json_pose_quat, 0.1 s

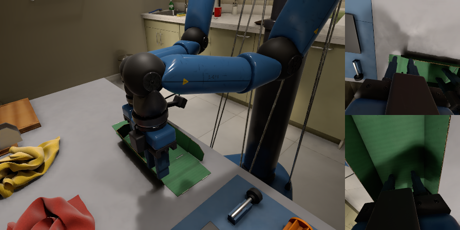R 500 -69 814, 0 0 -100, 100 3 0, 46. L 566 124 874, 0 0 -100, 3 -100 0, 30. Base. Camera 721 437 1229, -47 -71 -53, -81 58 -6
{"right": {"position": [0.500, -0.069, 0.814], "rotation": [0.002, 0.698, 0.716, 0.001], "gripper": 0.046}, "left": {"position": [0.566, 0.124, 0.874], "rotation": [0.001, 1.000, 0.013, 0.000], "gripper": 0.030}, "base": [0.000, 0.000, 0.000]}

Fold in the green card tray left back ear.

{"right": {"position": [0.496, -0.069, 0.796], "rotation": [0.000, 0.697, 0.717, -0.002]}, "left": {"position": [0.594, 0.130, 0.859], "rotation": [0.001, 1.000, 0.008, 0.000]}, "base": [0.000, 0.000, -0.001]}
